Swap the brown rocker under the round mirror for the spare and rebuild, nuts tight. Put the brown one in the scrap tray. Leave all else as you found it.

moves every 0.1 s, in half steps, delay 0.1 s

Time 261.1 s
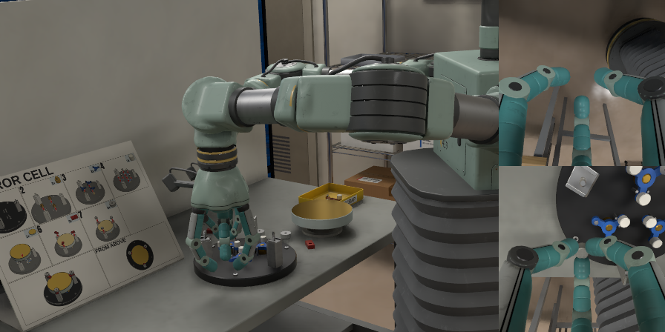C516 R478635608500600500595500532010t500487646i511506646m489507646e519568667 L480610510500600500499500600029t500523646i520489647m481489647e536544466

R504534514
R503536503
R502528501
R504520501
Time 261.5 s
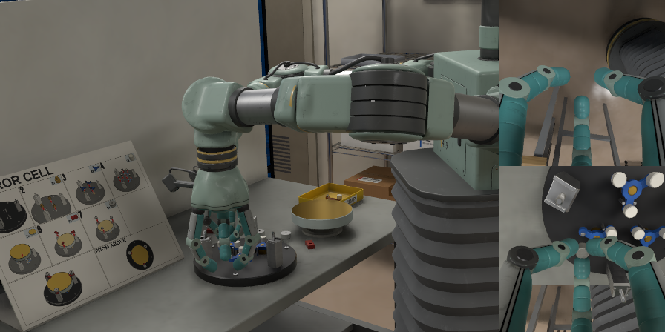C516 R478640611500600500595500532010t500487646i512507646m489507646e519571667 L480610510500600500499500600029t500523646i520489647m481489647e536544466

R502512501
hold
hold
hold
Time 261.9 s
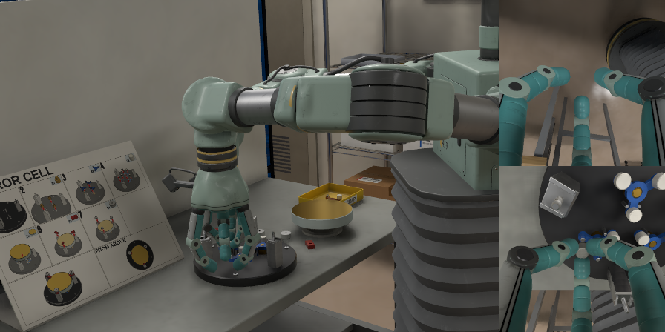C516 R478643611500600500595500532010t500487646i512507646m489507646e519572667 L480610510500600500499500600029t500523646i520489647m481489647e536544466

hold
hold
R504506501e501516498
R506514502
R507522504
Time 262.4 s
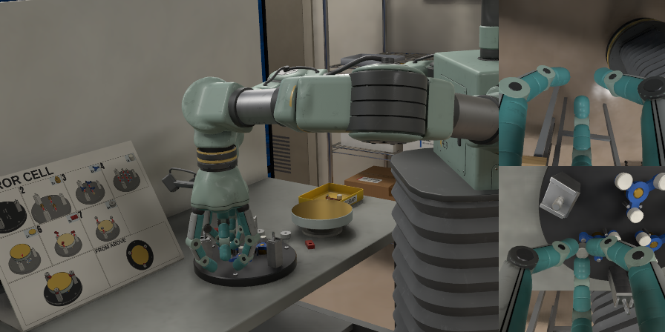C516 R478644611500600500595500532010t500487646i512507646m489507646e519574667 L480610510500600500499500600029t500523646i520489647m481489647e536544466

R505520504
R503514503
hold
hold
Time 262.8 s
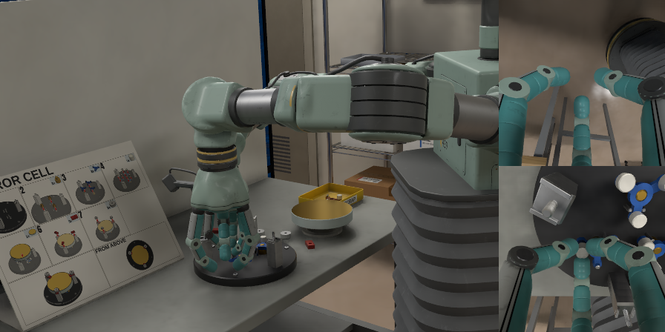C516 R479647611500600500595500532010t500487646i512507646m489507646e520576668 L480610510500600500499500600029t500523646i520489647m481489647e536544466

hold
R504498499
R505498497
hold
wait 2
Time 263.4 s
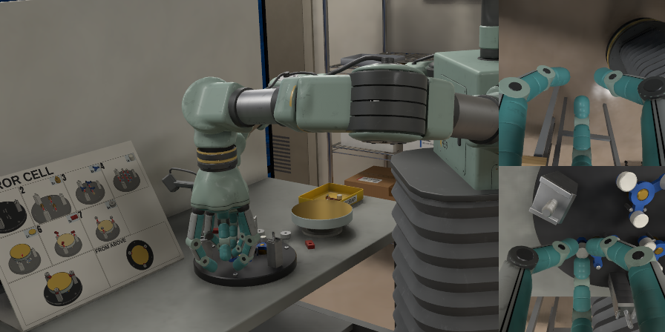C516 R479647611500600500595500532010t500487646i512507646m489507646e519576667 L480610510500600500499500600029t500523646i520489647m481489647e536544466

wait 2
R502498501
hold
R502500501
R502502501t500504498i497498499
R502504501
R502504501
R502506501
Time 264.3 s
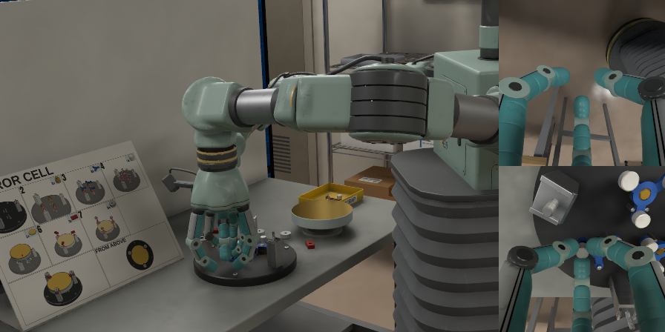C516 R479648610500600500595500532010t500488646i512507646m489507646e519576667 L480610510500600500499500600029t500523646i520489647m481489647e536544466

R504506501i495497498
hold
R506502502
hold
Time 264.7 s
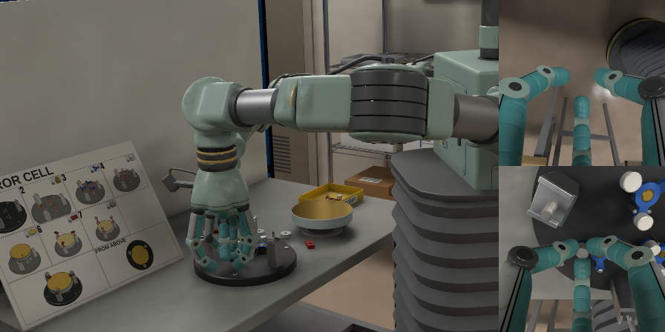C516 R479649610500600500595500532010t500488646i512507646m489507646e519577667 L480610510500600500499500600029t500523646i520489647m481489647e536544466

hold
hold
hold
Rt500502499i498499499m502498499
Rt500501500i500501500m500500501
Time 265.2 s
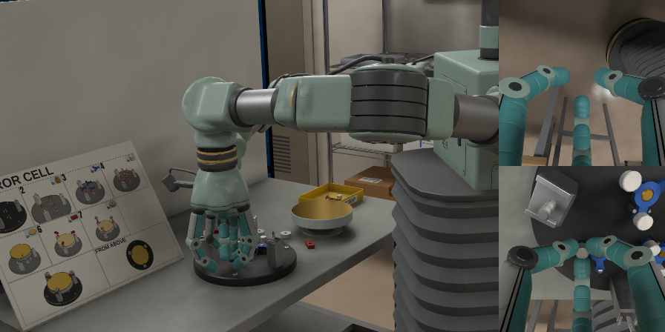C516 R479649610500600500595500532010t500488646i512506646m489507646e520577667 L480610510500600500499500600029t500523646i520489647m481489647e536544466

Rt500499500i501501500m499501500
Rt500497500i502502500m498502500
Rt500496500i504502500m496502500
Rt500494500i505503500m495503500
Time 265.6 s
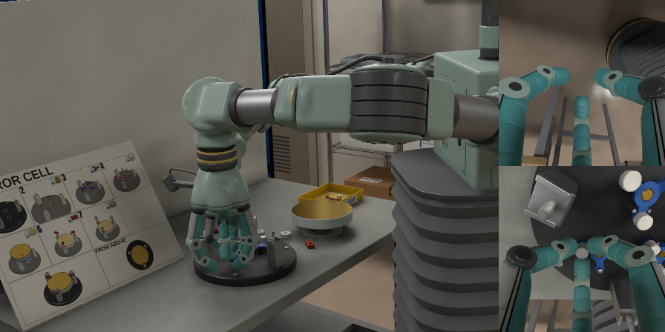C516 R479649610500600500595500532014t500485646i513508646m487508646e520577667 L480610510500600500499500600029t500523646i520489647m481489647e536544466

Rt500495500
Rm497501500
Rm498501500
hold
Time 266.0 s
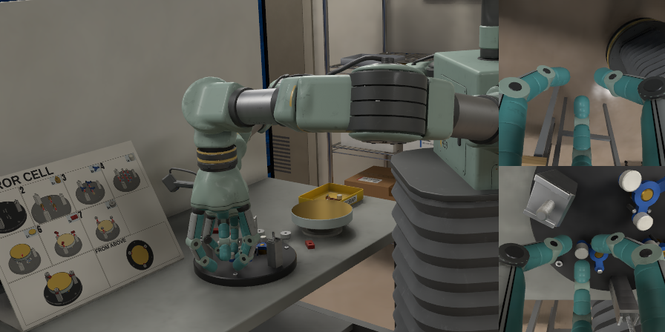C516 R479649610500600500595500532025t500480646i518510647m482511647e520577667 L480610510500600500499500600029t500523646i520489647m481489647e536544466

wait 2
R501478502500498500500t500499500i501501500
R501454502500496500500
R502420507500492500500
R506400516500490500500
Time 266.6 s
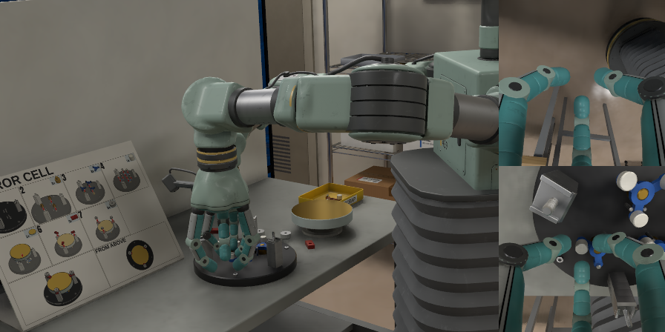C516 R479644611500600500594500533026t500479646i519511647m482511647e520574668 L480610510500600500499500600029t500523646i520489647m481489647e536544466

R529404550500488500500
R556422587500486500500
R583448616500486500500
R593468630500484500500
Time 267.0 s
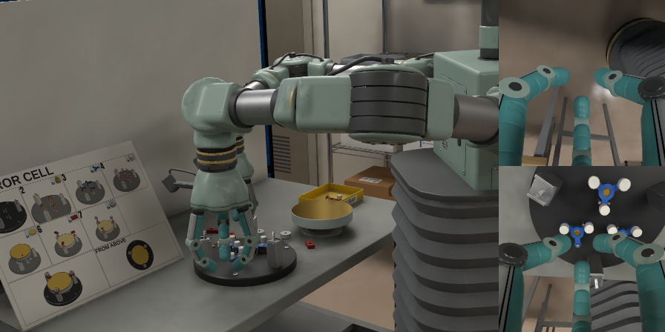C516 R485630621500600500592500540026t500479646i519511647m482511647e526565680 L480610509500600501499499600029t500523646i520489647m481489647e536544466

R600482636500484500500
R599492638501484498500
R601506638501484498500
R602518636501482498500
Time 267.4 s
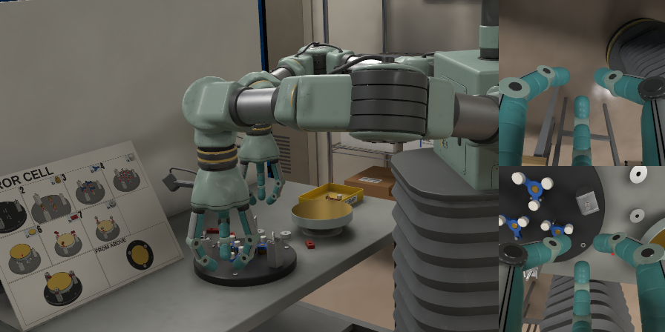C516 R501629644499600500588501548026t500479646i519511647m482511647e544563700 L480610510500600500499500600029t500523646i520489647m481489647e536544466

R595526636501482498500
R589530637500482500500
R587532636500482500500
R591534635500482500500
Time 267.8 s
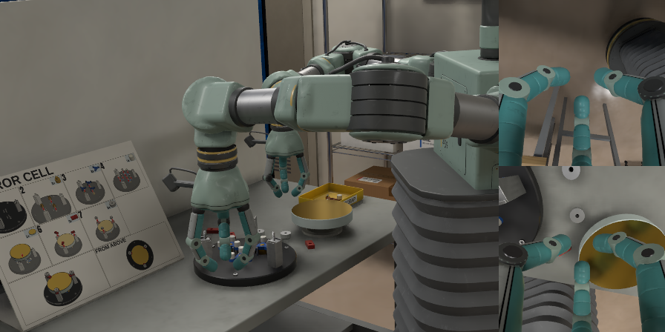C516 R516633666499600500582501557026t500479646i519511647m482511647e567566715 L480610510500600500499500600029t500523646i520489647m481489647e536544466

R595530632501482498500
R596526633501482498500
R595522636502482499500
R596522641502482501500
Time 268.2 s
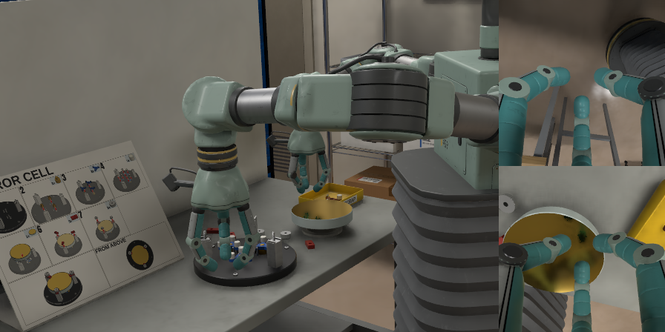C516 R531639688500600499576500565026t500479646i519511647m482511647e593570722 L480610510500600500499500600029t500523646i520489647m481489647e536544466

R594526634502484501500
R589528624500486500500e614514494
R577528608500486500500e592512492
R567528593502488501500
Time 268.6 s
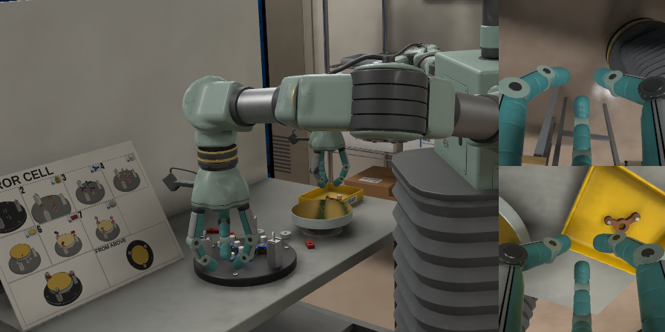C516 R546643709500600499570501571026t500479646i519511647m482511647e614572721 L480610510500600500499500600029t500523646i520489647m481489647e536544466

R547530568502490501500
R533534545502492499500
R516526523
hold
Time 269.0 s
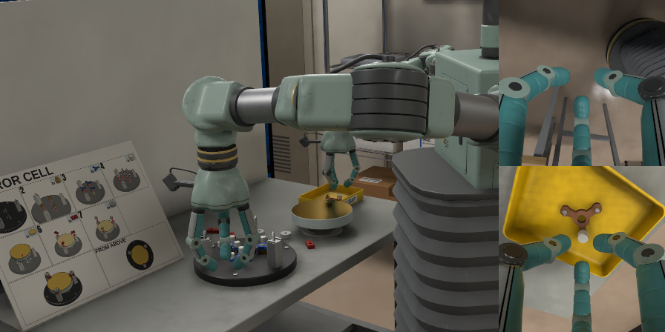C516 R552649719500600500566500575026t500479646i519511647m482511647e620572720 L480610510500600500499500600029t500523646i520489647m481489647e536544466

hold
hold
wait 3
R500496494 L502498499
hold
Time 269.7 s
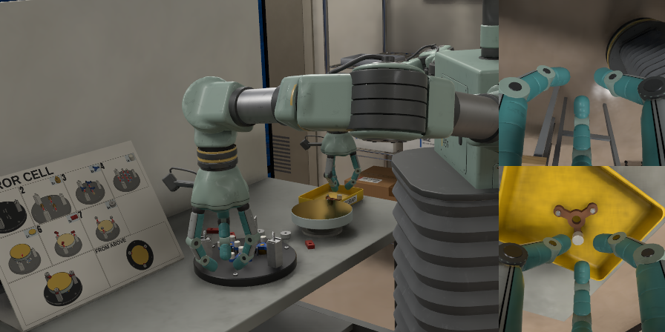C516 R552650719500600500566500575026t500479646i519511647m482511647e620572720 L480610510500600500499500600029t500523646i520489647m481489647e536544466

hold
hold
hold
R503510497
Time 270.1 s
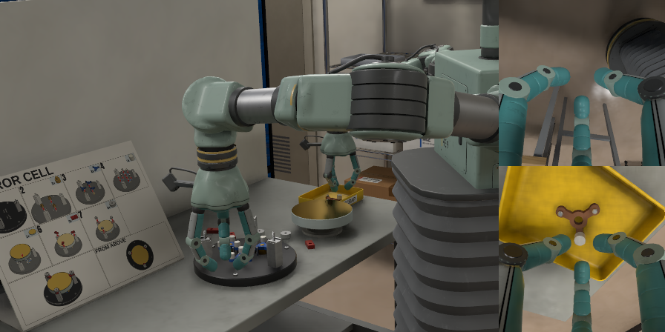C516 R552650719500600500566500575026t500479646i519511647m482511647e620572720 L480610510500600500499500600029t500523646i520489647m481489647e536544466

R504524495
R506534493
R506532495
R505522497
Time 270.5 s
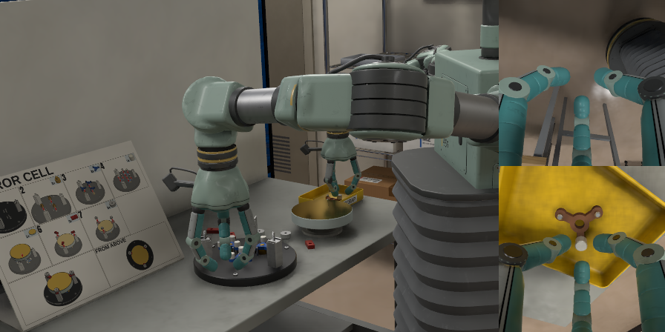C516 R552654718500600500566500575026t500479646i519511647m482511647e619572721 L480610510500600500499500600029t500523646i520489647m481489647e536544466

hold
hold
Rt500503500i496498500m503498500
Rt500504500
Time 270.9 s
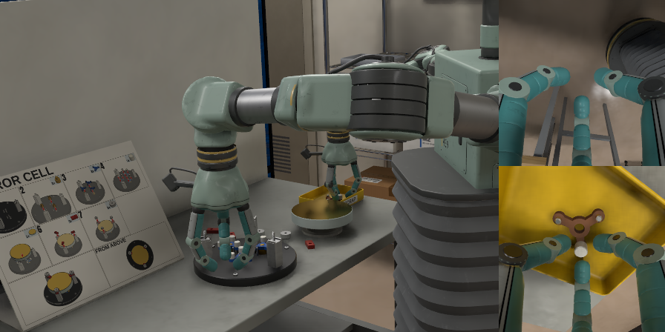C516 R552656718500600500566500575025t500479646i518511647m483510646e618572721 L480610510500600500499500600029t500523646i520489647m481489647e536544466

Rt500504500i496497500m503497500
R501496496t500504500i496497500m504497500
Rt500504500i496497500
Rt500504500i495498500m504498500
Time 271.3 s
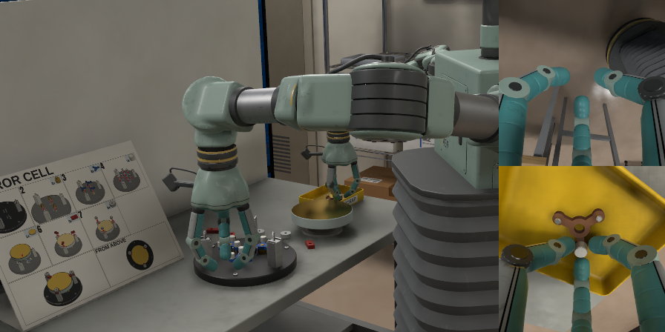C516 R552656718500600500566500575014t500485646i513507647m487507646e618572721 L480610510500600500499500600029t500523646i520489647m481489647e536544466

R501496498t500504500i495498500m504498500
Rt500499500i499500499m504498500
Rt500502499i496497498m503498498
Rt500504498i494496496m506497496
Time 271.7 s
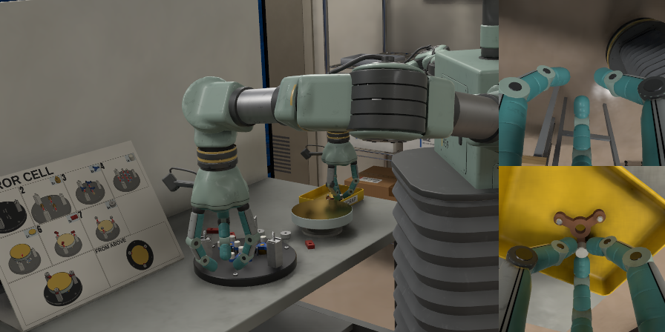C516 R552656718500600500566500575011t500485647i512507647m489506647e618572721 L480610510500600500499500600029t500523646i520489647m481489647e536544466

Rt500504498i495497497m503498497
hold
Ri496498498m502499499
hold
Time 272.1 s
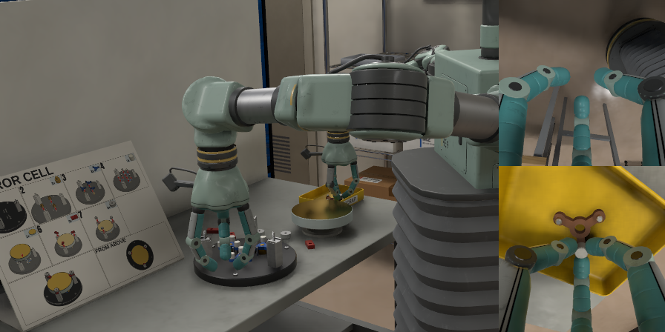C516 R552656718500600500566500575010t500486646i511506646m489506646e618572721 L480610510500600500499500600029t500523646i520489647m481489647e536544466

hold
R502490499
R501482498
R498462493500502500500
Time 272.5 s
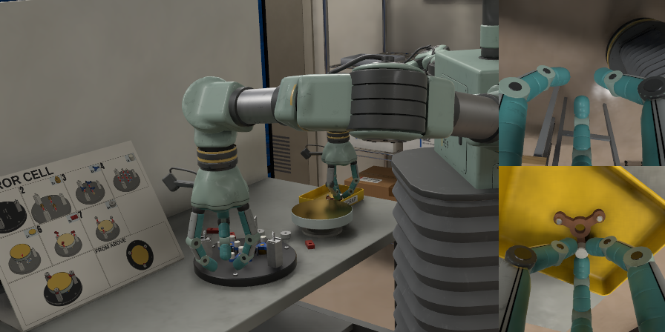C516 R552655718500600500566500575010t500486646i511507646m489506646e619572721 L480610510500600500499500600029t500523646i520489647m481489647e536544466

R490444485500504500500e500502500
R472434454499508502500i496497498m504498498
R452432421500510500500
R437442388500512500500
